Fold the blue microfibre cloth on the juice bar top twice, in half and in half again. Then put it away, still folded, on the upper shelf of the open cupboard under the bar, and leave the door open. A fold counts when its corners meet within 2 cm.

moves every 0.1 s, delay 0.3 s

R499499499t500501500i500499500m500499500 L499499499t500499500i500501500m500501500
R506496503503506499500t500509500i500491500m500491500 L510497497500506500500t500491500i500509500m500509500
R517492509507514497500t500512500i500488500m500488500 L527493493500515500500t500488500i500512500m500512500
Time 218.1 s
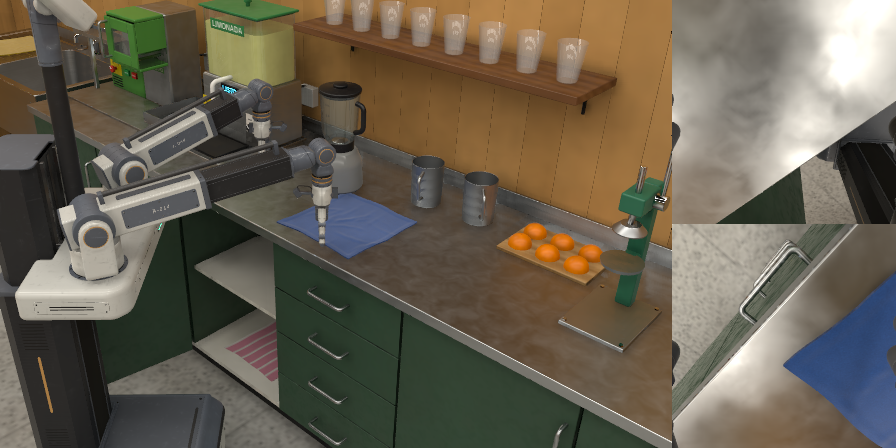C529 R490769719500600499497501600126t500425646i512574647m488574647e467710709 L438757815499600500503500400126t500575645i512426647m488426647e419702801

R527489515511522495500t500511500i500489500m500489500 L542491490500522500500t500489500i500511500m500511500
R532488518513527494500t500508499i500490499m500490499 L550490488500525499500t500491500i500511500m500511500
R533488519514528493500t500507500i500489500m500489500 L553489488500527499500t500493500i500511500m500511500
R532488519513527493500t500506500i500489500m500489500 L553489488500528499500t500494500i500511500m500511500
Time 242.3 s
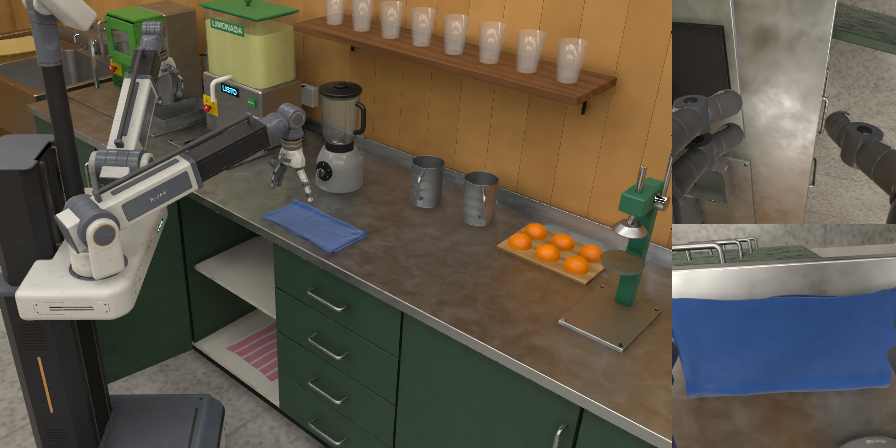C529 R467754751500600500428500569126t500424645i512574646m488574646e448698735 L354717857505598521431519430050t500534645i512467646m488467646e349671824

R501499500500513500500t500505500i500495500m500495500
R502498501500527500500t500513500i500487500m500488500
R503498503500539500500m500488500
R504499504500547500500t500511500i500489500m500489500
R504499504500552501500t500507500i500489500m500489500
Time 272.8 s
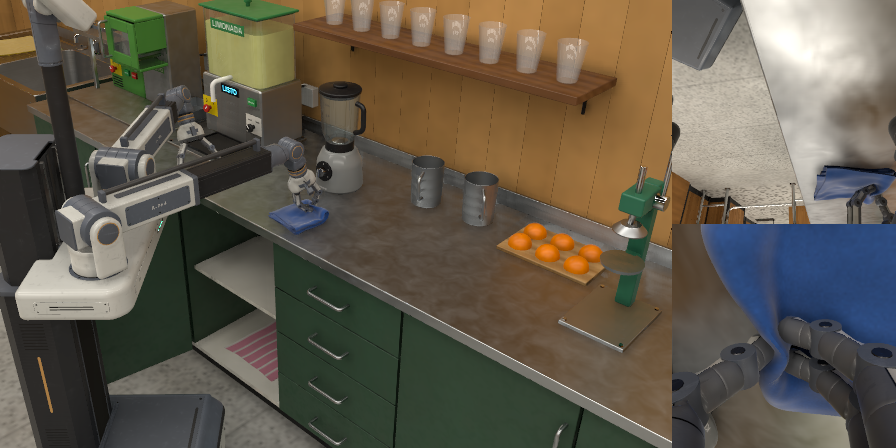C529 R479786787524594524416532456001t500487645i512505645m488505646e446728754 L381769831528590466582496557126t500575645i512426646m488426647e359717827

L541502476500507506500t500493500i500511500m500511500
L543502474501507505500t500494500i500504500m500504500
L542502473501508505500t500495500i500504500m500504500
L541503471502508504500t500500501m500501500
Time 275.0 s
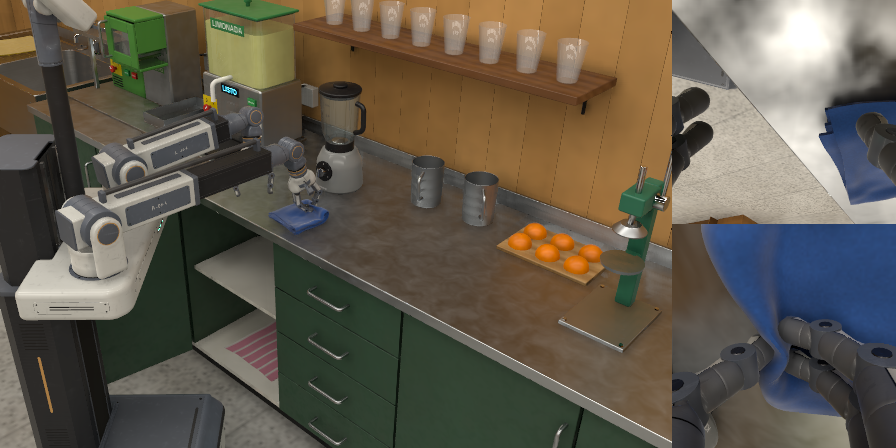C529 R479786787524594524416532456001t500487646i512505645m488505646e446728754 L431775794501596472597506524090t500554646i512447647m488447647e411719796

L509507496500503500500
L518515494500506499500
L519518493500506499500
L515515494500505499500
L509513496500503499500
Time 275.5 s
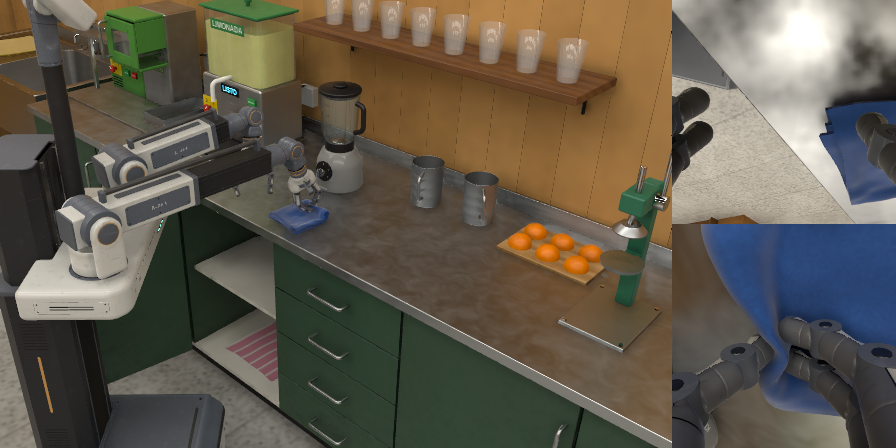C529 R479786787524594524416532456001t500487646i512505645m488505646e446728754 L433777793501596472598505521090t500554646i512447647m488447647e414722795

L504511497
L501510498
L500510499
L499510499
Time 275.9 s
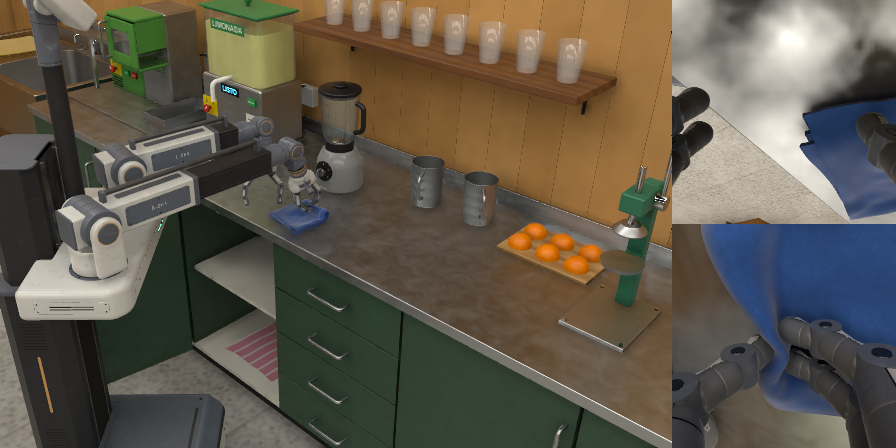C529 R479786787524594524416532456001t500487646i512505645m488505646e446728754 L439784791500596472599505515090t500554646i512447647m488447647e419727794

L499509499
L499504500
hold
hold
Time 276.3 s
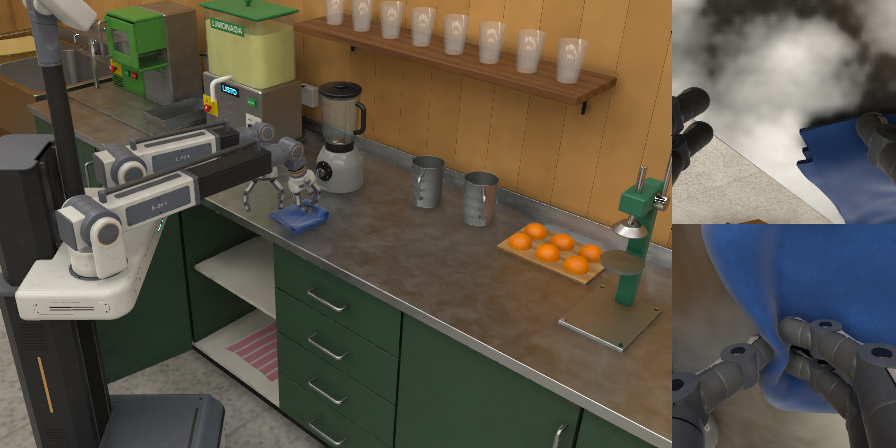C529 R479786787524594524416532456001t500487646i512505645m488505646e446728754 L439789791500596472599504515090t500554646i512447647m488447647e419730794

L500500499
hold
L500500500t500499500
L499501502t500499499
L498501505
L496501507
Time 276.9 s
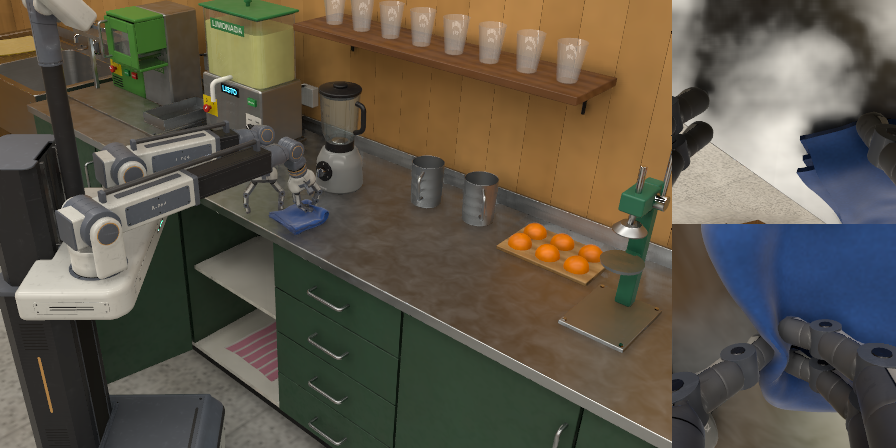C529 R479786787524594524416532456001t500487646i512505645m488505646e446728754 L439790791500596472599504515090t500554646i512447647m488447647e419731794

L494501509
L494501510
L494501510
L495500510t500500501i500501500
